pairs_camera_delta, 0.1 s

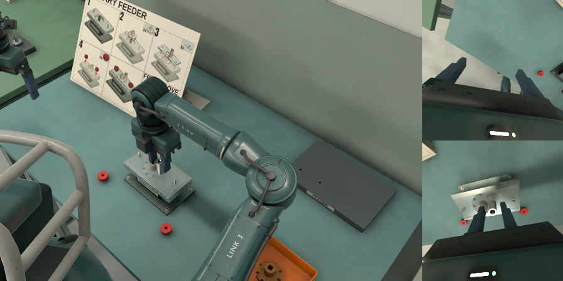R -122 51 994, 0 68 74, 75 49 -45, 34. L -495 -132 1060, 0 67 74, 94 26 -23, 110. Base. Camera 874, 0 -67 -74

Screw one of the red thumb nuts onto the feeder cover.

R: position x=-7 y=-14 z=-13 rotation rx=+0.0 ry=-1.3 rz=-1.5 grip=+8 | L: position x=+0 y=+0 z=+0 | base forward=+0 left=+0 turn_left=+0.0
